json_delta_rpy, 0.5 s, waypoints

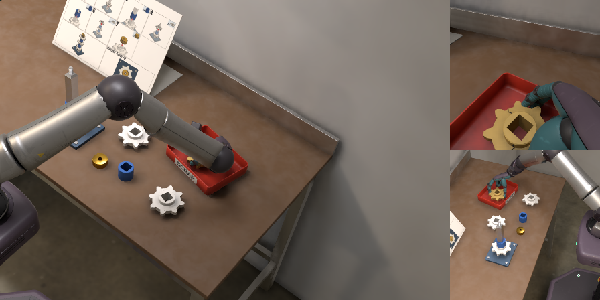R 651 -234 27, 5 51 -86, 100 -9 0, 75, tips 15 0 125, 23 89 125, 6 92 126, -10 43 56, -22 42 51. Camera -409 -765 1320, 63 28 -73, 54 -83 15

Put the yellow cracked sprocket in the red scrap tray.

{"arm": {"position": {"x": -0.3, "y": 0.4, "z": -0.4}, "grip": 0.90, "thumb": {"thumb_x": 0.0, "thumb_y": -7.5, "thumb_z": -0.6}, "index": {"index_x": -0.2, "index_y": 9.2, "index_z": -0.1}, "middle": {"middle_x": 0.2, "middle_y": 7.6, "middle_z": 0.1}, "ring": {"ring_x": -0.1, "ring_y": -0.3, "ring_z": 0.9}, "little": {"little_x": 0.6, "little_y": -0.8, "little_z": 0.6}}}
